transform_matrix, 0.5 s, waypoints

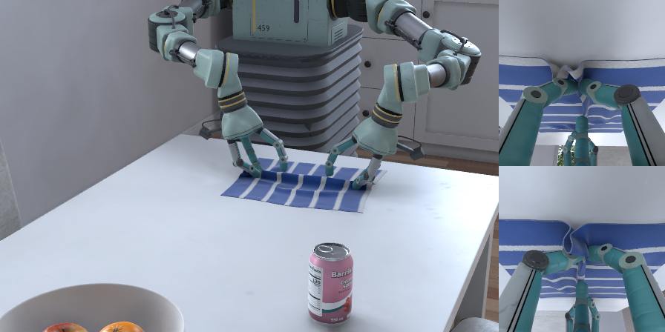R 564 140 16, -3 34 -94, -90 39 17, 34, tips 0 -4 144, 6 9 145, -52 30 146. L 545 360 17, 3 -34 -94, 82 55 -17, 34, tips 0 4 144, 6 -9 147, -52 -30 146. Camera 2134 827 657, -86 -39 -34, -41 91 -1
right matrix: -0.428 -0.903 -0.026 0.564 -0.852 0.395 0.343 0.140 -0.300 0.169 -0.939 0.016; gripper: 0.034; thumb: 0.000 -0.004 0.144; index: 0.006 0.009 0.145; middle: -0.052 0.030 0.146
left matrix: -0.575 0.818 0.031 0.545 0.762 0.549 -0.343 0.360 -0.298 -0.174 -0.939 0.017; gripper: 0.034; thumb: 0.000 0.004 0.144; index: 0.006 -0.009 0.147; middle: -0.052 -0.030 0.146

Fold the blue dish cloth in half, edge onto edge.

right matrix: -0.431 -0.902 -0.032 0.564 -0.852 0.395 0.345 0.140 -0.298 0.176 -0.938 0.040; gripper: 0.019; thumb: 0.000 -0.001 0.142; index: -0.002 0.000 0.138
left matrix: -0.575 0.818 0.029 0.544 0.763 0.549 -0.342 0.360 -0.296 -0.175 -0.939 0.041; gripper: 0.019; thumb: 0.000 0.000 0.142; index: 0.000 0.001 0.141
